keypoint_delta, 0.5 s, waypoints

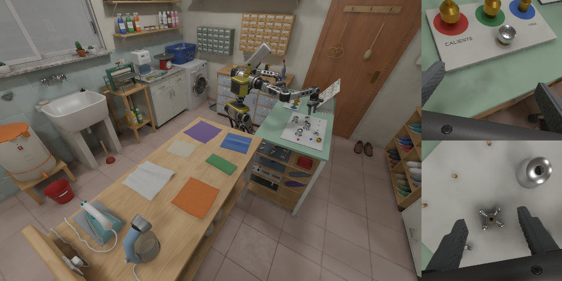R 944 815 1435, 12 97 -20, -86 1 -50, 62. L 872 845 2015, 34 63 -70, -90 0 -43, 110. Base. Camera 1797, 0 63 78, 100 -1 0

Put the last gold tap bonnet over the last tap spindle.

R482515400511494488514494483 L500500500 B500500500
